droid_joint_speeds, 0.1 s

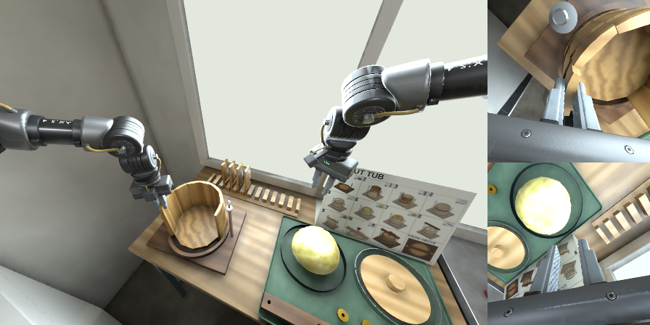R joints 130 22 -126 109 -60 29 -143, 500 -193 314, -1 -1 -100, 70 71 -1, 25. L joints 116 45 -125 116 -68 9 -5, 472 336 199, 0 0 -100, 31 -95 0, 12. Torso joints 754. Base. Camera 136 9 682, 78 7 -62, 9 -100 0

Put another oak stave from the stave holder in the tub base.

[0.00, -0.01, 0.00, -0.01, 0.00, 0.00, 0.00, 0.77, -0.06, 0.01, -0.01, -0.02, 0.03, -0.05, -0.03, 1.00, 0.000, 0.000, 0.000, 0.00]
